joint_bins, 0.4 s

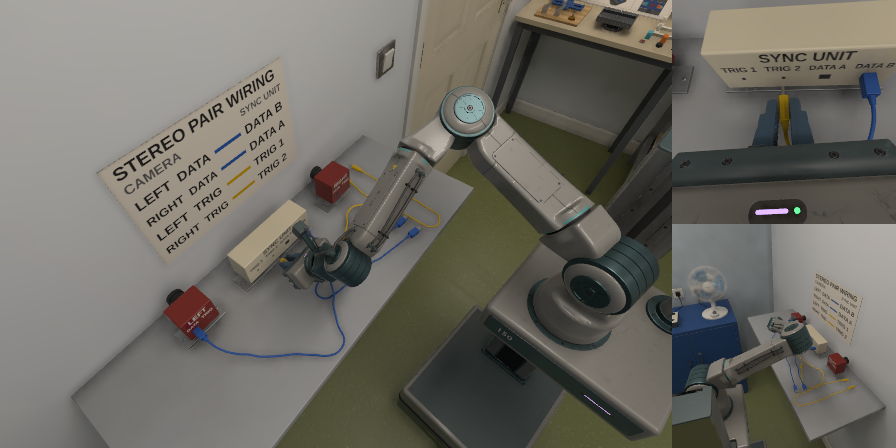R joints 97 66 72 113 -126 72 -72, 407 -508 67, 15 -74 -66, -98 -19 0, 12. Torso joints 586. Base. Camera 630 -76 821, -40 -46 -80, -72 70 -4

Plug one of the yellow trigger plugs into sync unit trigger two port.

120 130 125 120 132 137 135 0 127 128 128 128
